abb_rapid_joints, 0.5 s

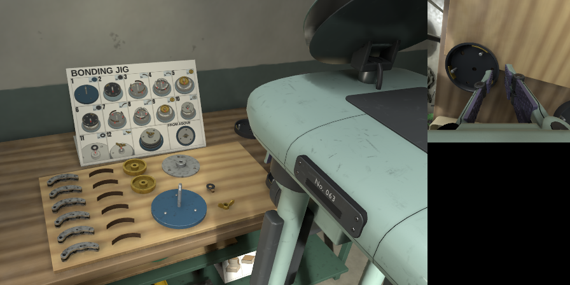R joints 93 90 -73 126 -71 99 -72, 548 -150 73, -1 17 -98, 95 31 4, 24. Torso joints 612. Base. Camera -271 462 726, 77 -37 -52, -39 -92 8
MoveAbsJ [92.5,90.3,-72.6,125.6,-70.7,98.6,-72.1], vmax, fine, tool0;
g_MoveTo 24.3;
Set_torso [611.6];
Set_base [0.0,0.0,0.0];

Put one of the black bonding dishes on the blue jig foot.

MoveAbsJ [92.9,89.9,-73.5,125.5,-71.9,98.5,-72.9], vmax, fine, tool0;
Set_base [-0.1,0.1,0.0];
